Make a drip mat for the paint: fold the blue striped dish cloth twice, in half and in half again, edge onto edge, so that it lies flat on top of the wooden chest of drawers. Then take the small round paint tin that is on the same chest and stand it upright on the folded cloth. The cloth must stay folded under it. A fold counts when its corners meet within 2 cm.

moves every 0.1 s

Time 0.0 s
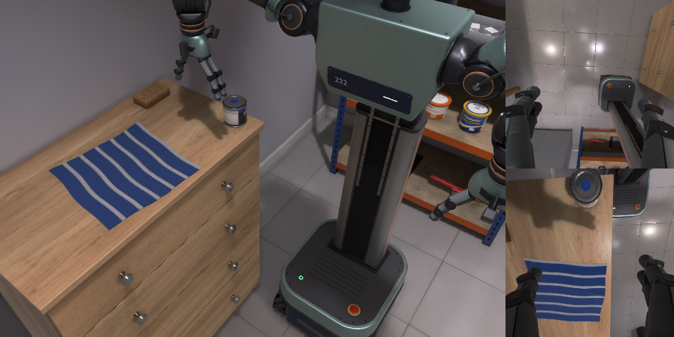C543 R465661501500600500580500440126t500425646i512574647m488574647e469615580 L602662377500600500420500560126t500575645i512426647m488426647e659570421

R501499501 L501499501
R501497501e500497500 L501497501
R501490501e499494500 L501490501e499491500
R501482501e500484500 L501483501e499483500
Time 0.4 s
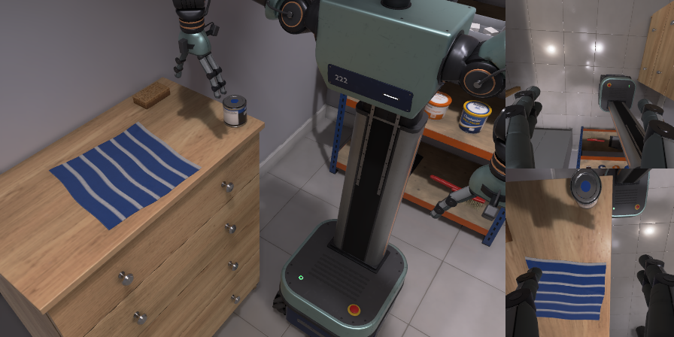C543 R465658501500600500580500440126t500425646i512574647m488574647e469613580 L602659377500600500420500560126t500575645i512426647m488426647e659568421

R501476502e503469501 L501476500e499478501
R501473501e507457501 L502472500e499477502
R502476501e504466500 L502475501e499478501
R502477501e501476500 L501478501e499478500
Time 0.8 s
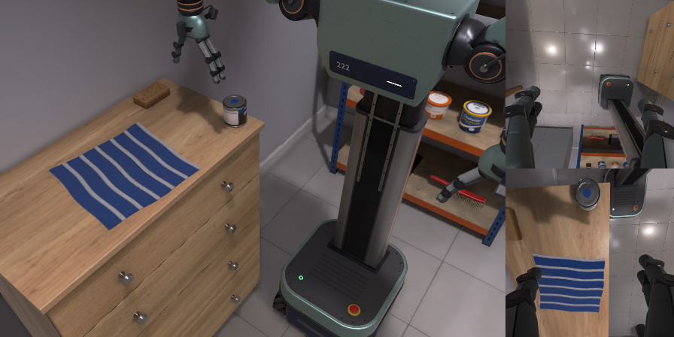C543 R465648502500600500580500440126t500425646i512574647m488574647e470599580 L602648377500600500420500560126t500575645i512426647m488426647e659558422

R501479500e499481500 L501480501e499479499
R500481501e496489499 L500482501e499480498
R500488501e493502498 L501488501e499484496
Re496505499
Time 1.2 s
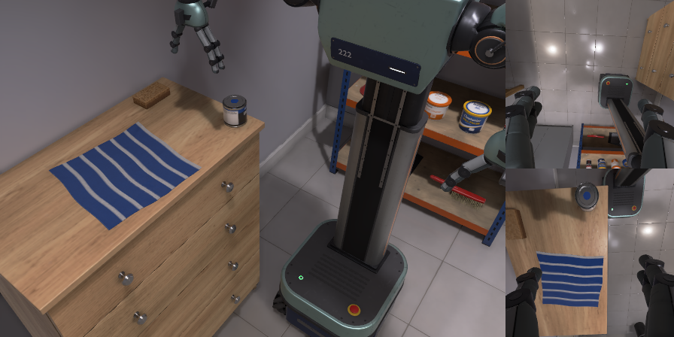C543 R465641501500600500580500440126t500425646i512574647m488574647e469595580 L602641377500600500420500560126t500575645i512426647m488426647e659550421

hold
hold
hold
hold
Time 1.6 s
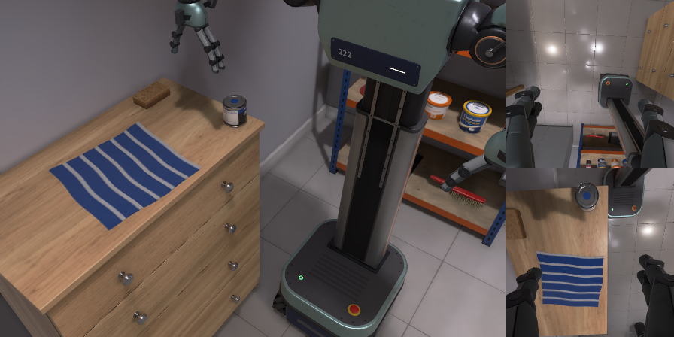C543 R465641501500600500580500440126t500425646i512574647m488574647e469595580 L602642377500600500420500560126t500575645i512426647m488426647e659550421

R507498491494497496500t500507500i500494500m500494500
R512498480488493492500t500512500i500488500m500488500
R514497475485492490500t500511500i500489500m500489500e495514497
R513495475485493490500t500509499i500490499m500490499e496513497
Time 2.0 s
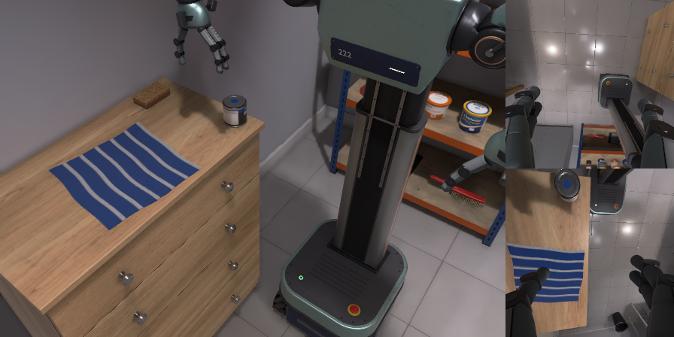C543 R470641492512598484584481449107t500437646i512562647m488562647e467600579 L602642377500600500420500560126t500575645i512426647m488426647e659550421

R513492475485494491500t500507500i500489500m500489500e497511498
R514490475484494491500t500506500i500489500m500489500e496511496 L501499501
R513488475484494491500t500506500i500488500m500488500e495523495
R512487476484494492500t500506500i500489500m500489500e496517496
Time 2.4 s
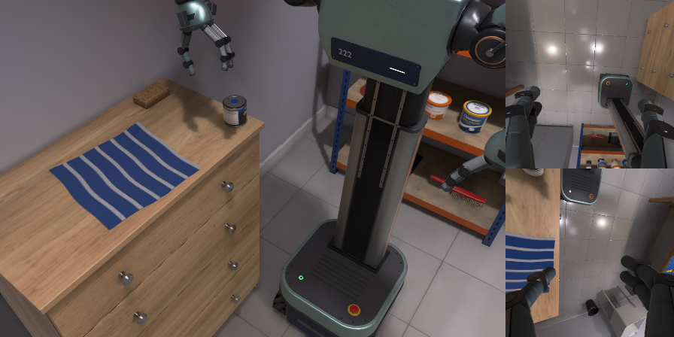C543 R476636481528589464584459464085t500445646i512548647m488548647e465606578 L602642377500600500420500560126t500575645i512426647m488426647e659550421

R511485476483495492500t500507500i500489500m500489500e499501499
R510483478483496492500t500508500i500488500m500488500
R509481479483496493500t500509500i500488500m500488500e496513495
R508479479483496493500t500509500i500495500m500495500e501500501
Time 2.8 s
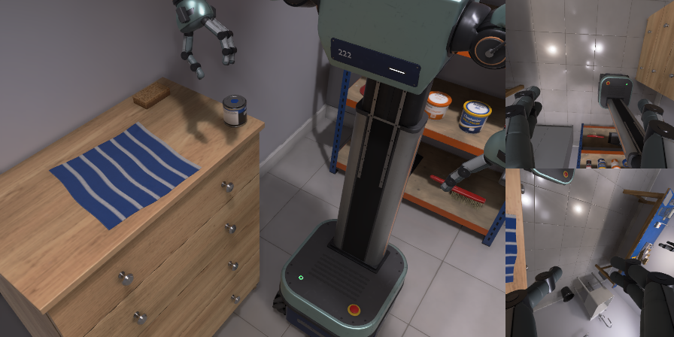C543 R480628470541574446580443482062t500455646i512534647m488534647e465610577 L602642377500600500420500560126t500575645i512426647m488426647e659550421

R506477480483497493500t500509500i500495500m500495500e501498501
R504476481483498493500t500510500e500504500
R503475481482499493500t500502499i500496499m500496499e499506499
R501474483482500493500t500511498i500489498m500489498e498510496
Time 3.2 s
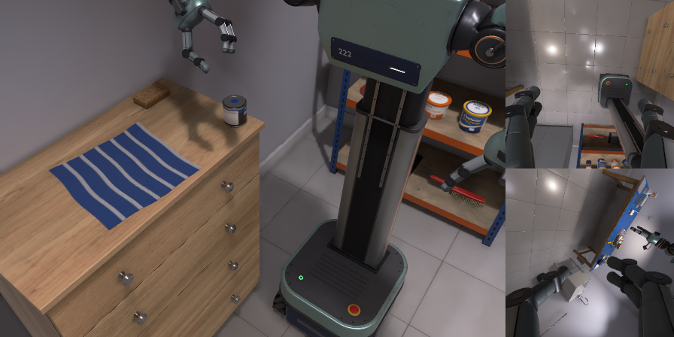C543 R481618461549553431573432500050t500463645i512530646m488530646e465609577 L602642377500600500420500560126t500575645i512426647m488426647e659550421

R500472484482500493500t500502500i500499500m500499500e497517496
R498471485482501493500t500510498i500495499m500495499e497520493
R495471486482502493500t500500501i500505501m500505501
R493471488482502493500
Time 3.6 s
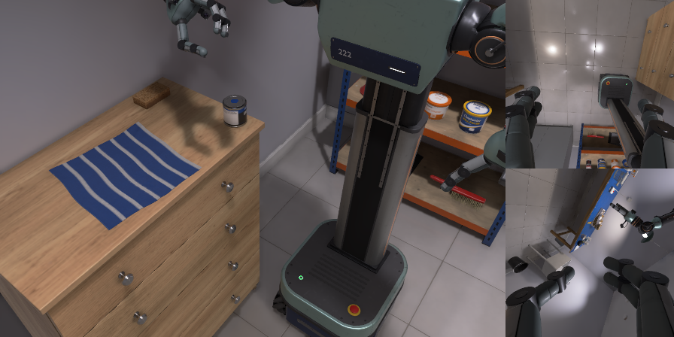C543 R480605454552527419566427518040t500470645i512528646m488528646e464617574 L602642377500600500420500560126t500575645i512426647m488426647e659550421

R491471489482503493500
R490471490483504493500
R487470492483505493500
R484471493483506493500
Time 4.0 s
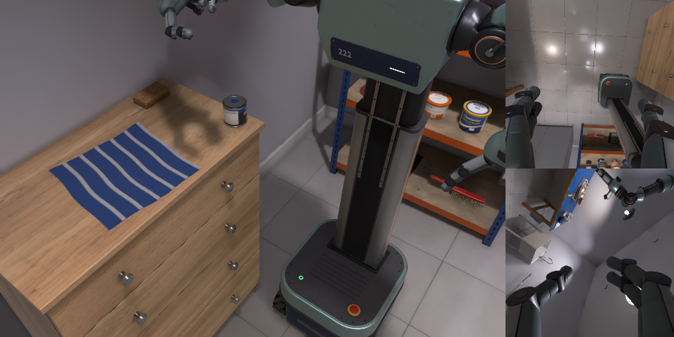C543 R474591449549500413559426533045t500468646i512531647m488531647e463624571 L602642377500600500420500560126t500575645i512426647m488426647e659550421

R482473495484507493500
R479473496484508492500
R476474497485509492500
R475476499486509492500
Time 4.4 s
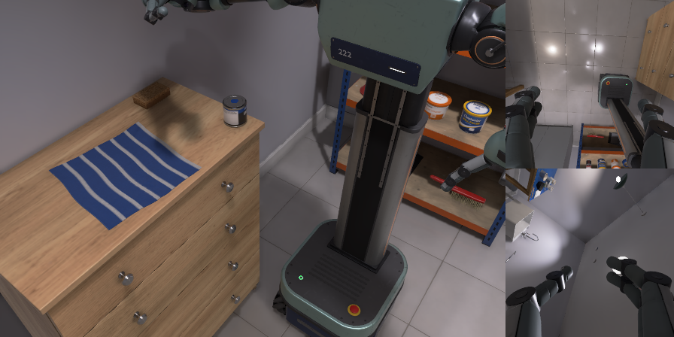C543 R463579447536475410555428542045t500468646i512531647m488531647e463629568 L602642377500600500420500560126t500575645i512426647m488426647e659550421

R472478500487510491500
R470481501487511491500
R468484502488511490500
R466487502489512489500
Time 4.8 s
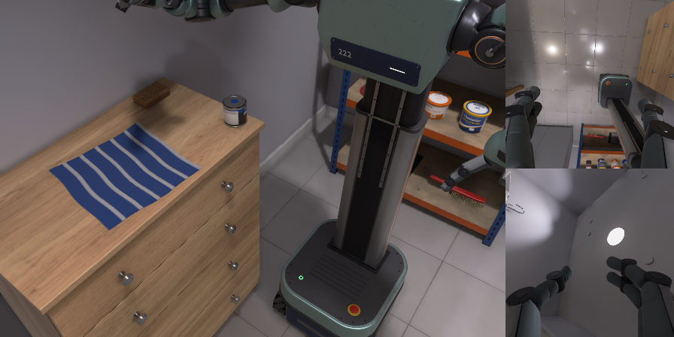C543 R448571447516455412552428547045t500468646i512531647m488531647e463635565 L602642377500600500420500560126t500575645i512426647m488426647e659550421

R465490502491512489500
R464494503492512489500
R462498504493513488500
R461502504494514487500
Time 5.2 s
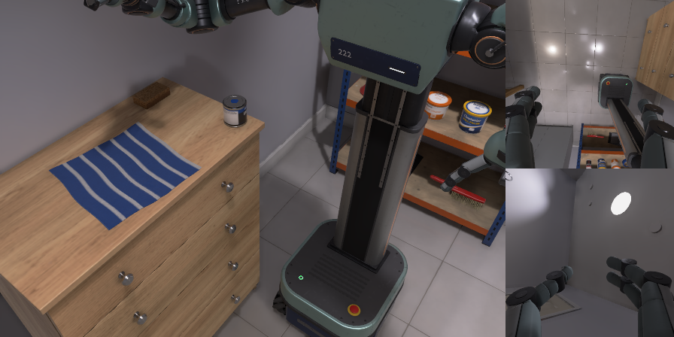C543 R431570448491445417548425545045t500468646i512531647m488531647e463641560 L602642377500600500420500560126t500575645i512426647m488426647e659550421

R461507503496513487500
R462511502497513487500
R464516502499512486500
R464522501501511485500
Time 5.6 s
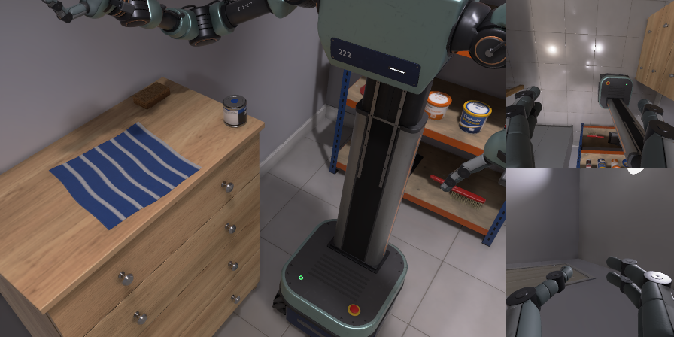C543 R413576448465447423539417539045t500468646i512531647m488531647e464647555 L602642376500600500420500560126t500575645i512426647m488426647e659550421

R466526500502511485500
R469530499504510484500
R472534497505509484500
R477537495506507485500
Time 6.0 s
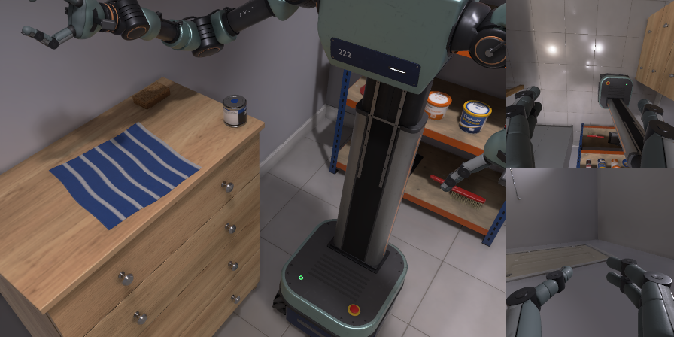C543 R398591446443463426523407529045t500468646i512531647m488531647e466652549 L602642377500600500420500560126t500575645i512426647m488426647e659550421

R480541493508506484500
R485542491509504484500
R490545489510502484500
R495546488510501484500
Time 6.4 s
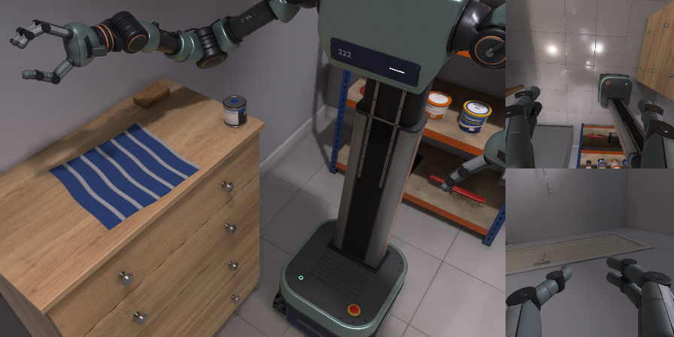C543 R392611441434488426501401514045t500468646i512531647m488531647e468657543 L602642377500600500420500560126t500575645i512426647m488426647e659550421

R500546487511499484500
R504541487511497486500
R504525492507498491500
R502507498
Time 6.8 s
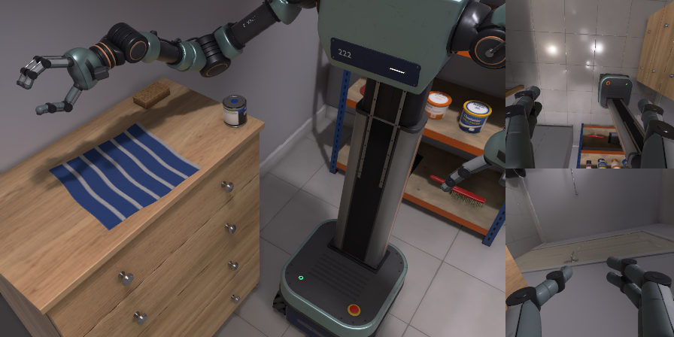C543 R393626436435509424484401502045t500468646i512531647m488531647e470661537 L602642376500600500420500560126t500575645i512426647m488426647e659550421

hold
hold
hold
hold
R501498502
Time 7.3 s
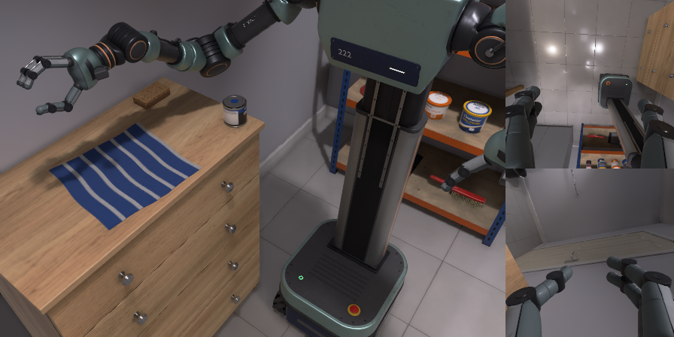C543 R393626437435509424484401502045t500468646i512531647m488531647e470661537 L602642377500600500420500560126t500575645i512426647m488426647e659550421

R501497503
hold
hold
hold
R503505509503497500500
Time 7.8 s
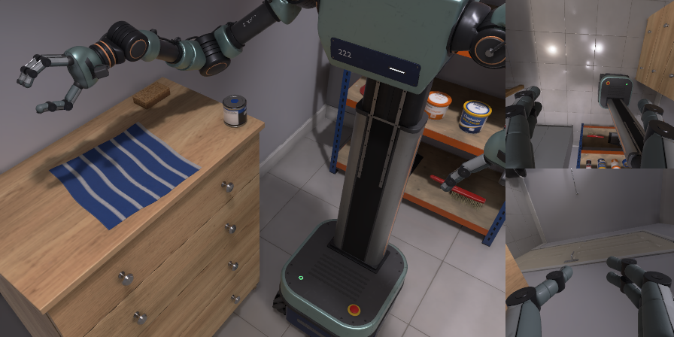C543 R393626437435509424484401502045t500468646i512531647m488531647e470660538 L602642377500600500420500560126t500575645i512426647m488426647e659550421

R505511517507494499500
R506513524510492498500
R507515527513490498500
R507516527514489498500
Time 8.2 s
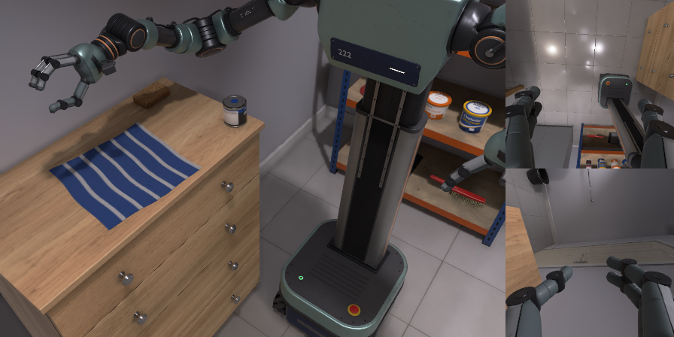C543 R395632446444521420483402486045t500468646i512531647m488531647e467652554 L602642377500600500420500560126t500575645i512426647m488426647e660550421

R506515524514489498500
R505514522514489498500
R505513521514489498500
R506513520514488497500
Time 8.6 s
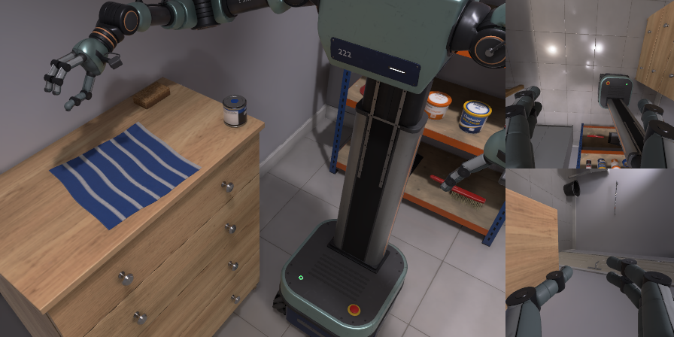C543 R397639456458540418485408463045t500468646i512531647m488531647e465639566 L602642377500600500420500560126t500575645i512426647m488426647e659550421

R506513520514488497500
R506512521514488498500
R506512521514488498500
R506513520513487498500
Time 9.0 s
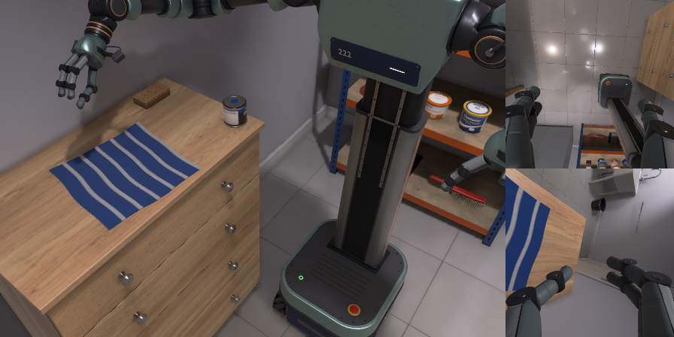C543 R399646464475558422491419442045t500468646i512531647m488531647e464634568 L602642377500600500420500560126t500575645i512426647m488426647e659550421

R506513520512487499500
R506515521512487500500
R507515523512486501500
R507516523511486501500
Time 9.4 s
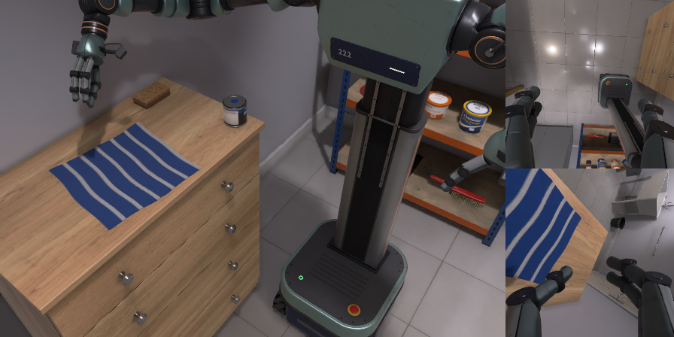C543 R401653474490571430504430428045t500468646i512531647m488531647e463634567 L602642377500600500420500560126t500575645i512426647m488426647e659550421

R507517523511487502500
R507517523512487502500
R507517524512486503500
R507518523512486503500
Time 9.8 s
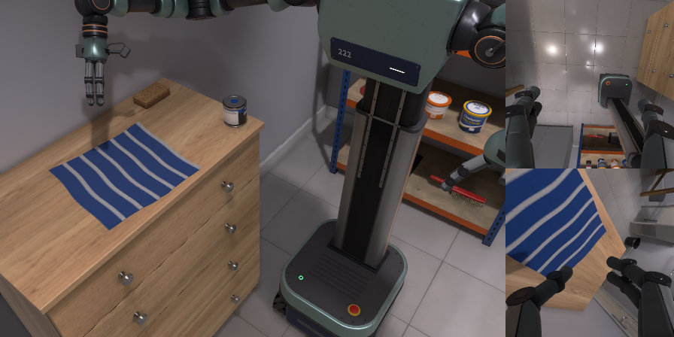C543 R404661484500582442522444420045t500468646i512531647m488531647e463634566 L602642377500600500420500560126t500575645i512426647m488426647e659550421

R508518523512487503500
R508519523512487503500
R508519524513487503500
R508520524513487503500
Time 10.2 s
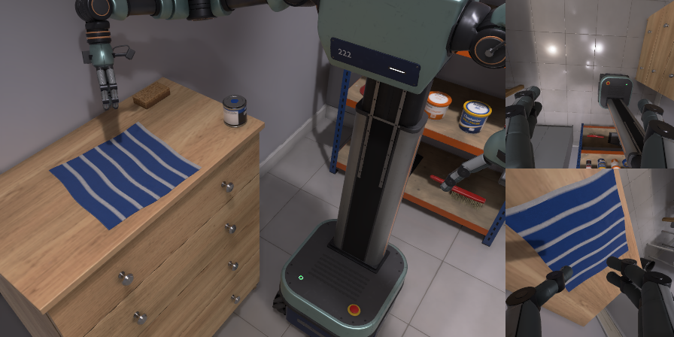C543 R407670494506591459541460418045t500468646i512531647m488531647e464635567 L602642377500600500420500560126t500575645i512426647m488426647e659550421

R508520523512488503500
R508521524513488503500
R508521524513488503500
R508524524513488503500
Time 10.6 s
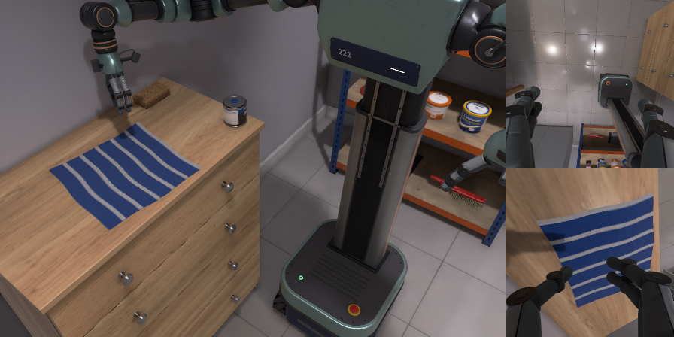C543 R409680505508597478558478422045t500468646i512531647m488531647e465636568 L602642377500600500420500560126t500575645i512426647m488426647e659550421

R508526525513488503500
R509530525512489503500
R509532524511490503500
R507528517508492503500
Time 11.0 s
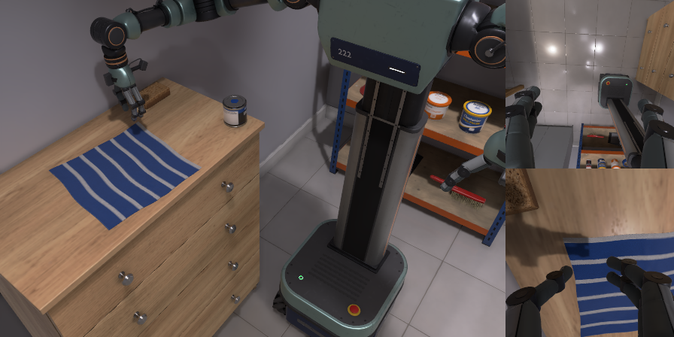C543 R412693516505600497571494430045t500468646i512531647m488531647e467637572 L602642377500600500420500560126t500575645i512426647m488426647e659550421

R504521509504495503500
R502512504502498502500
R502503502
hold
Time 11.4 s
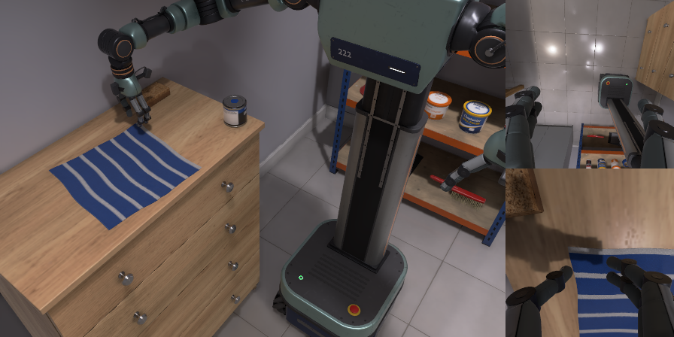C543 R413700518503600502574499433045t500468646i512531647m488531647e468639573 L602642377500600500420500560126t500575645i512426647m488426647e659550421

hold
hold
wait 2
R502499500
hold
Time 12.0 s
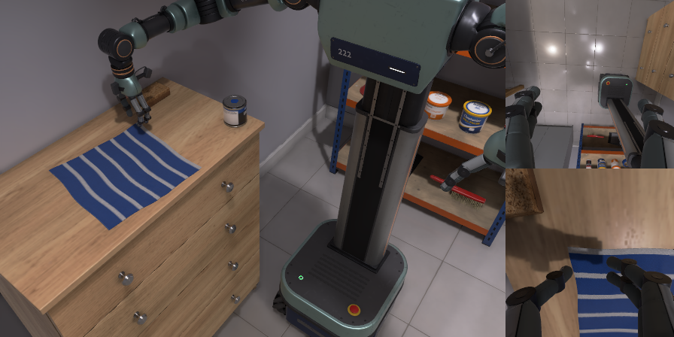C543 R413700518503600502574499433045t500468646i512531647m488531647e468639573 L602642377500600500420500560126t500575645i512426647m488426647e659550421

hold
hold
R501503501499500501500
R502510501498500502500
R503514500498500502500
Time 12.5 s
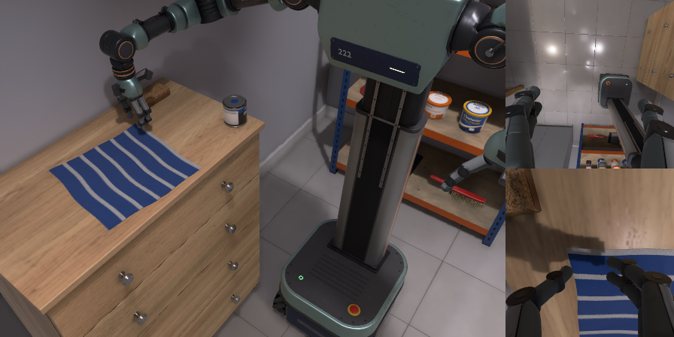C543 R413702518501600500574499433045t500468646i512531647m488531647e469638574 L602642377500600500420500560126t500575645i512426647m488426647e659550421

R503515500
R502512500
R501506501
R502502501
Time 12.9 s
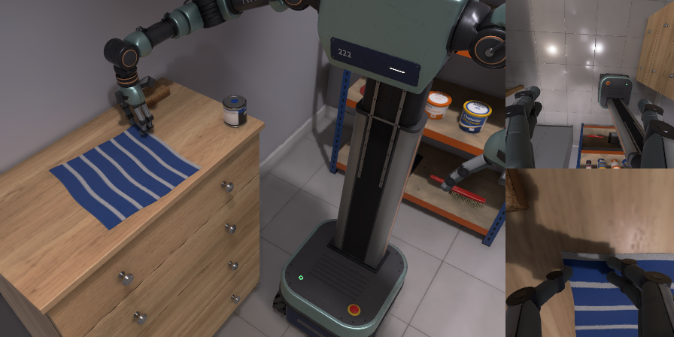C543 R413707518501600499574499433045t500468646i512531647m488531647e470642574 L602642377500600500420500560126t500575645i512426647m488426647e659550421

hold
R501500501
R501500500
R501501500
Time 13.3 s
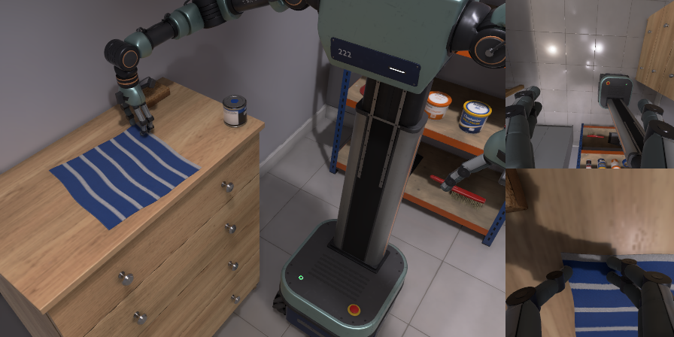C543 R413708518500600499574499433045t500468646i512531647m488531647e470642574 L602642377500600500420500560126t500575645i512426647m488426647e659550421

hold
R501500501
R502500501
R502501501
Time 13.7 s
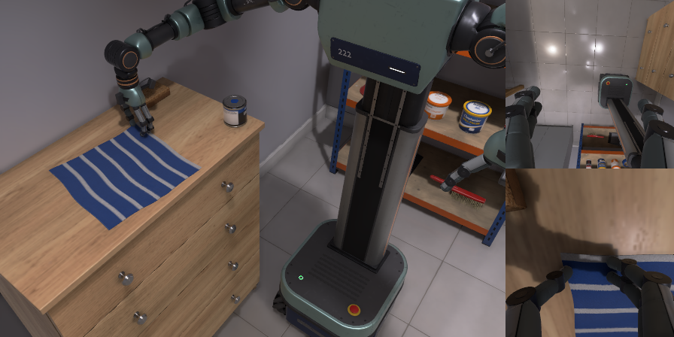C543 R413709518500600499574499433045t500468646i512531647m488531647e471643574 L602642377500600500420500560126t500575645i512426647m488426647e659550421

hold
R501499500
hold
hold
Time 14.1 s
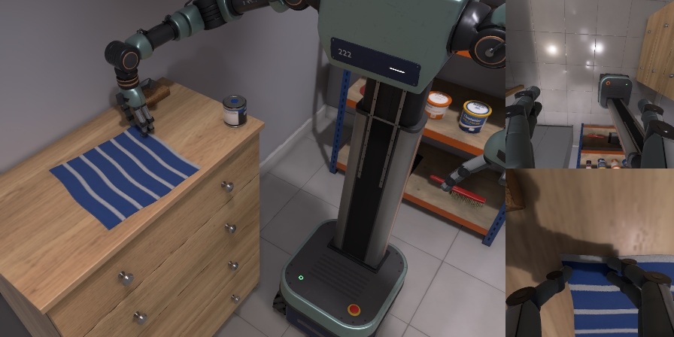C543 R413709518500600500574500433045t500468646i512531647m488531647e471643573 L602642377500600500420500560126t500575645i512426647m488426647e659550421

hold
R501500501
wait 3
Rt500500499
R501501500
hold
R501500501
hold
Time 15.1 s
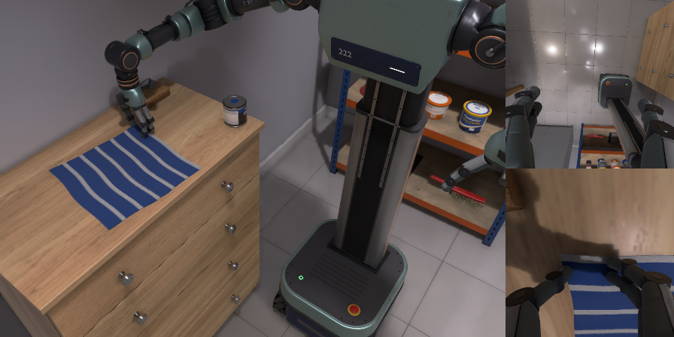C543 R413709518501600499574499433045t500468645i512531646m488530647e471643573 L602642377500600500420500560126t500575645i512426647m488426647e659550421

hold
Rt500500501
hold
Rt500504501i500495500m500495500
R501501501t500505500
Rt500505500i500495500m500495500
R501502500t500505500i500495500m500495500
